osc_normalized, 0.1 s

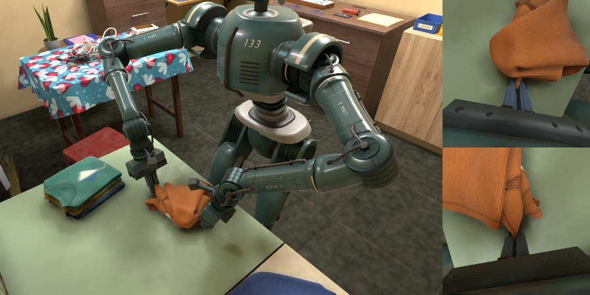R 424 -42 15, 0 26 -97, 100 4 1, 3. L 387 166 17, 14 -39 -91, -95 -31 -1, 5. Base. Camera 747 640 738, -53 -59 -61, -75 67 -1

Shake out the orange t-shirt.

[0.002, -0.001, 0.039, 0.004, -0.004, 0.000, 0.95, 0.000, 0.009, 0.038, -0.005, -0.006, 0.000, 0.95, 0.000, 0.000, 0.000]
